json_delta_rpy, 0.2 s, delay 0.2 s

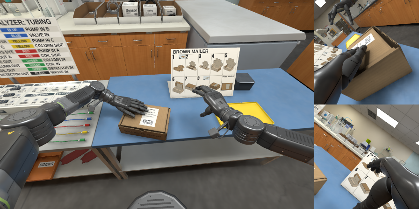R 471 -213 977, 63 23 -74, 70 25 67, 96, tips 15 -12 123, 21 106 124, 4 106 126, -13 107 122, -28 104 102. L 527 122 829, -6 -30 -95, 22 93 -31, 30, tips 55 -104 75, 28 -143 97, 5 -155 100, -17 -145 97, -40 -123 85. Base. Head -3 46. Camera 84 -5 1399, 67 -3 -74, -5 -100 0

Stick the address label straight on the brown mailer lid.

{"left": {"position": {"x": 6.0, "y": -0.3, "z": -0.3}, "grip": 0.28, "index": {"index_x": -0.6, "index_y": -0.7, "index_z": -1.6}, "ring": {"ring_x": -1.0, "ring_y": 1.8, "ring_z": 1.6}}}
